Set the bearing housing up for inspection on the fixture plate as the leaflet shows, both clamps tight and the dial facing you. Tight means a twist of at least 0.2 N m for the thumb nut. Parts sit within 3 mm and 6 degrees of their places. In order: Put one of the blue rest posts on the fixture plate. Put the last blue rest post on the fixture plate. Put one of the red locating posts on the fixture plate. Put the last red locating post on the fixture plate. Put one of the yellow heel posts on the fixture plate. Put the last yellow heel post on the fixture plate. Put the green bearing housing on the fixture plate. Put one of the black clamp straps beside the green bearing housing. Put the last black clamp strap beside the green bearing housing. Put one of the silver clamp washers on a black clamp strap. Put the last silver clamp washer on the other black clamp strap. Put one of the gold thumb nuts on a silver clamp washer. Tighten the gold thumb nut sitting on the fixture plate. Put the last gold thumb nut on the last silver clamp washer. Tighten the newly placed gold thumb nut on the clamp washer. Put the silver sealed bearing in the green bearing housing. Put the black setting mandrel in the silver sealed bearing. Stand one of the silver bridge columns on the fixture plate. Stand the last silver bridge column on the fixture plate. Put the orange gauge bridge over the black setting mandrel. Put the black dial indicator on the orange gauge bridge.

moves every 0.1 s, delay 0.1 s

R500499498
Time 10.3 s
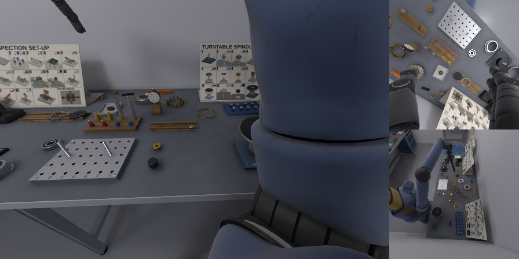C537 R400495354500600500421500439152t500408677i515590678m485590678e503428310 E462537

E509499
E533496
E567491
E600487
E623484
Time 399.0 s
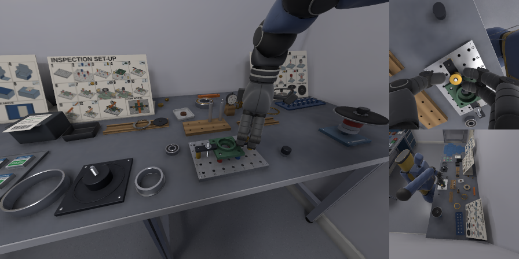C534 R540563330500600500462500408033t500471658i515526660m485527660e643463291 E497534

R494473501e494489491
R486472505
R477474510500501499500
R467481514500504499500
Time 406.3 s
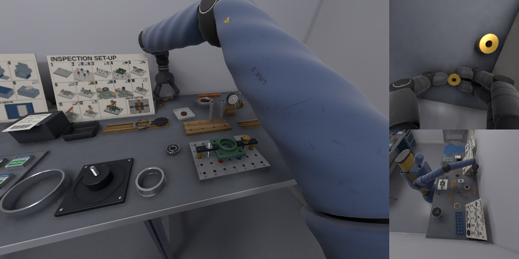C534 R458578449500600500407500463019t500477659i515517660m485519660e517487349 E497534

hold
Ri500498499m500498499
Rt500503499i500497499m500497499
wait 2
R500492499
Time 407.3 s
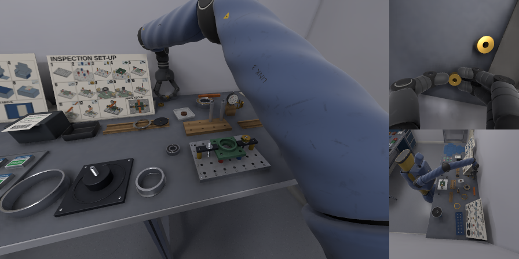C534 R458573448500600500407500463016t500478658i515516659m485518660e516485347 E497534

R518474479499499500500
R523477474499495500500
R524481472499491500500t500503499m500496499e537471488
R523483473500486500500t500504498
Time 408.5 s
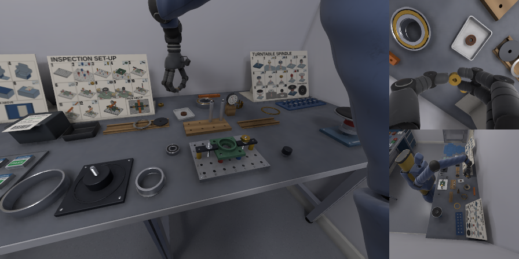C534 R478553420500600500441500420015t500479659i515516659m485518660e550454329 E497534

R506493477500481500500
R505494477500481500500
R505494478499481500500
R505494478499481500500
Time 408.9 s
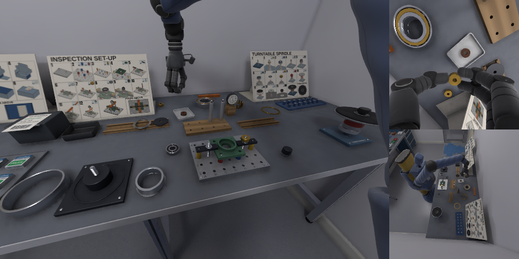C534 R481551410500600501466500406015t500479659i515516659m485518660e558449324 E497534

R505494478500480500500
R506493478500480500500e516495493
R505493478500481500500
R505494479499481500500
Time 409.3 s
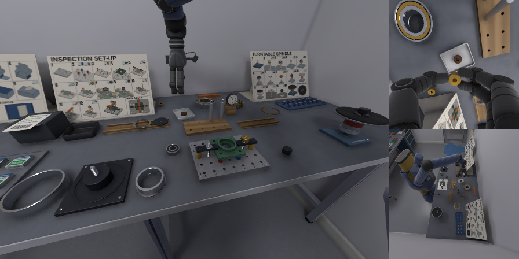C534 R483549401500600500494500400015t500479659i515516659m485518660e564445319 E497534

R505494479499481500500
R504495479500481500500e513496493
R505496478500481500500e518502499
R506496479500481500500
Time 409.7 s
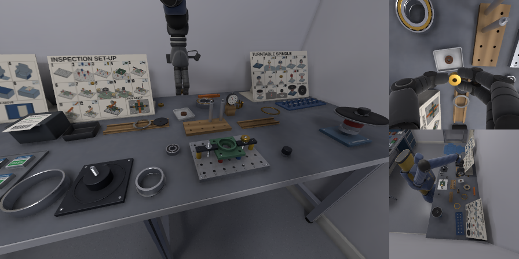C534 R485547393499600500522500402015t500479659i515515659m485518660e569442314 E497534

R505497481499480500500i500498500
R504497479499480500500e510497494
R504498478500481500500e517503501
R505498479500481500500
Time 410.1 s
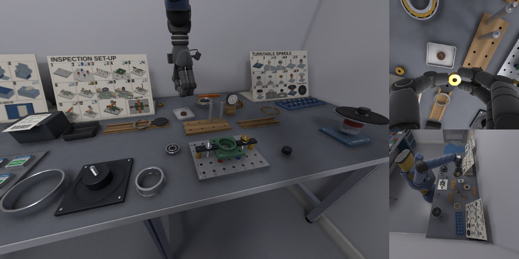C534 R488546384499600499549500413015t500479659i515516660m485518660e575441311 E497534

R505500479500481500500
R505499478500481500500
R506499478500481499500e512497492
R506499479500480500500e516504501
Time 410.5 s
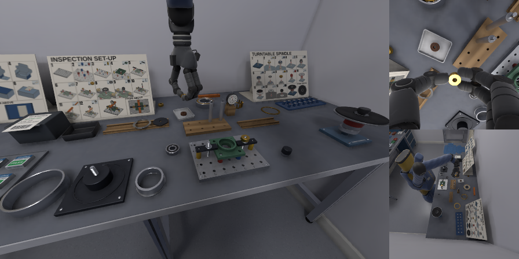C534 R490547376499600500572501430015t500479659i515516660m485518660e582440308 E497534

R505500480499480500500e517506503
R505500480499481500500
R504500478500481500500
R504499477500481500500
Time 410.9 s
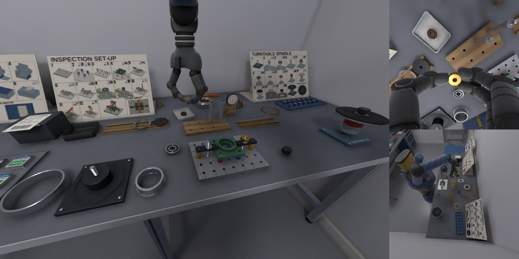C534 R492547367499600500589501453015t500479659i515516660m485518660e588441306 E497534

R506498478500481500500
R506499479499481500500
R506499478499480500500e516506501
R506500478500480499500
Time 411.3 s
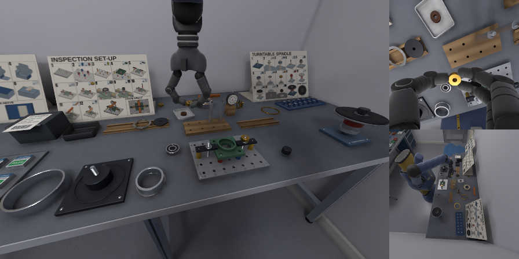C534 R495547358499600500598501480015t500479659i515516660m485518660e593439301 E497534

R507501479500481500500
R507500477500481500500
R508501476500481500500
R508502475499481500500e517504496
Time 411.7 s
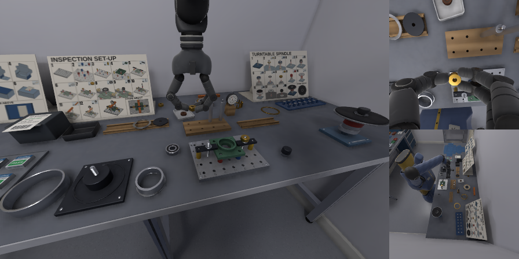C534 R498548349499600500600501509015t500479659i515516660m485518660e599440299 E497534

R508502475499480500500e520511505
R509503476500480500500
R510503475500481499500
R510502473500481499500
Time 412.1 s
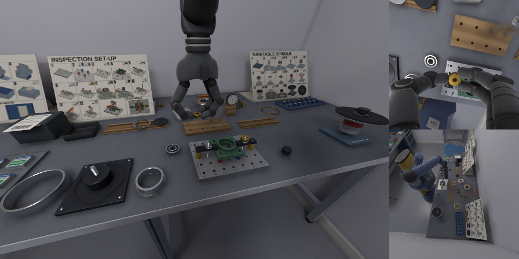C534 R502549339499600500593501537015t500479659i515516660m485518660e607442298 E497534

R511503472499481500500
R512507473499482500500e523513502
R511510475499484500500e522518511
R507513483499487500500
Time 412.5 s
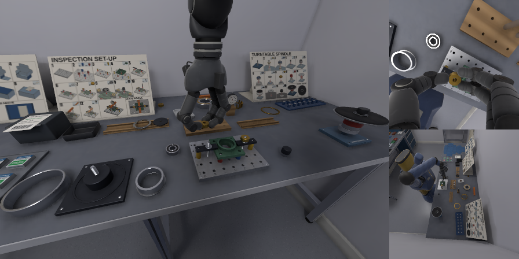C534 R507551328499600500579500561015t500479659i515516660m485518660e614444295 E497534

R503514490500490500500
R500512495500494499500
R500508497
R500504498499500500500
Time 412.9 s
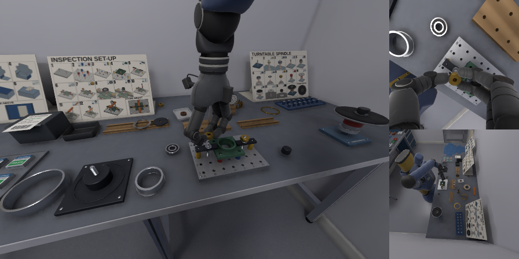C534 R509557323500600500569500573015t500479659i515516660m485518660e617448298 E497534

hold
hold
hold
hold
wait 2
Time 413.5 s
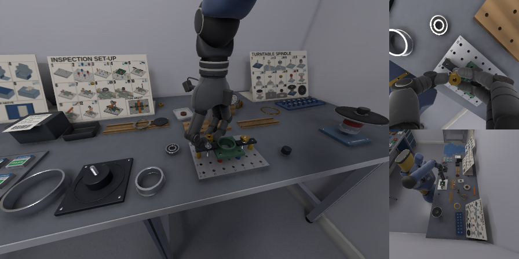C534 R509558323499600499569501573015t500479659i515516660m485518660e617448299 E497534

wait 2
R499500501501500500500
R500501502
R500501502501500499500
R500500501
R499499500
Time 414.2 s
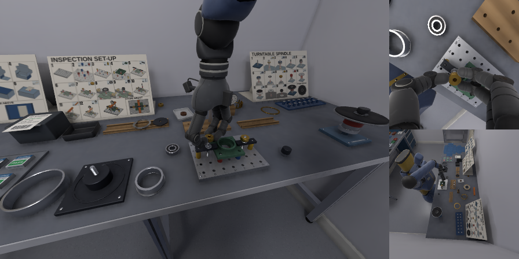C534 R509559324500600500569500573015t500479659i515516660m485518660e617448299 E497534

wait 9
R499500499
hold
R499501499
R499501499
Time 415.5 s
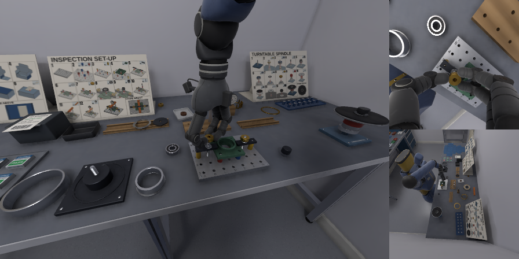C534 R509559324500600500569500573015t500479659i515516660m485518660e617448299 E497534

R499501499
R499500499
R499501499
R499501499
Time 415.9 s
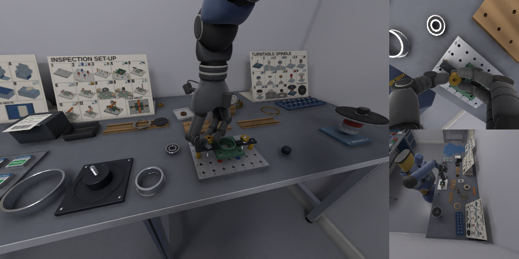C534 R509560324500600500569500573015t500479659i515516660m485518660e616449300 E497534

R499501499
R499501499
hold
R499500499
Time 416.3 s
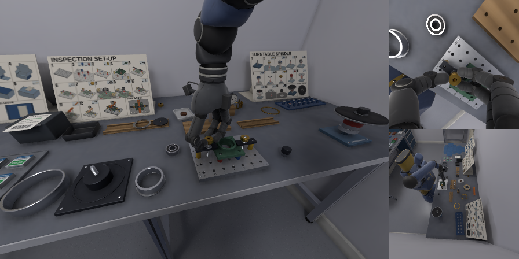C534 R509561324500600500569500573015t500479659i515516660m485518660e616449301 E497534

R500501499
hold
R500501500
R499501499
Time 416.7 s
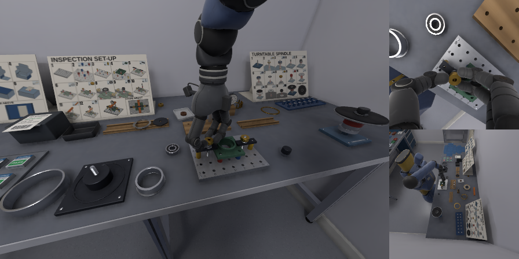C534 R509562324500600500569500573015t500479659i515516660m485518660e617449301 E497534

R499499499
hold
hold
hold
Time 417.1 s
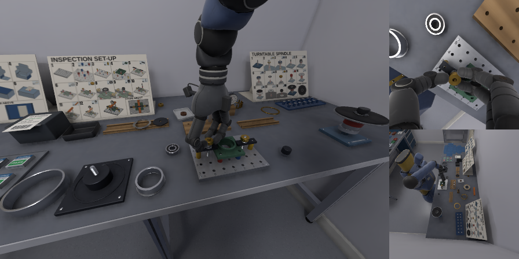C534 R509562324500600500569500573015t500479659i515515660m485518660e616449301 E497534

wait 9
R499499499500501500500
R498500499500503500500
R499500499500504500500
R499500499500505500500
R499500499500506500500
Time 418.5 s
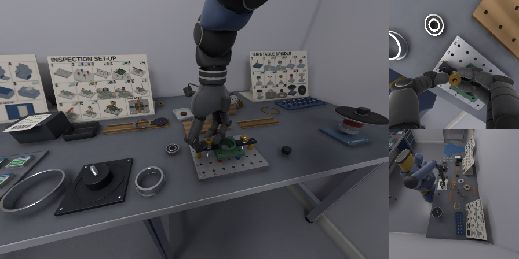C534 R509562324500600500571500570015t500479659i515515660m485518660e616450302 E497534

R499500499500508500500
R499500500500509500500
R499499500501516500500
R499499500501525500500
